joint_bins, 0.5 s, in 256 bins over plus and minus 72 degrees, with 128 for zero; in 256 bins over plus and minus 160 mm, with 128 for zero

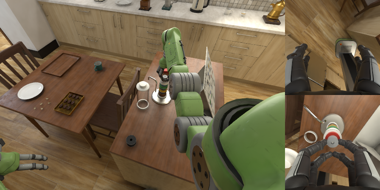R joints 27 43 42 16 132 131 -144, 593 -459 204, -7 3 -100, -36 -93 0, 24, tips 19 -19 148, 18 21 147, -18 6 143, -18 -7 143. L joints 18 -36 94 59 70 -159 142, 416 307 201, 0 0 -100, 0 -100 0, 126, tips 18 74 147, 18 -74 147, -18 -74 147, -18 74 147. Torso joints 836. Base. Head -28 50. Camera 102 -36 799, 57 -30 -77, -47 -88 0

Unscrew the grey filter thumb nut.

128 127 129 128 128 128 126 47 128 117 131 128 140 132 128 130 129 128 126 129 128 128 128 128 128 128 128 255 128 128 128 128 128 128 128 128 128 128 128 128 128 128 128 128 128 128
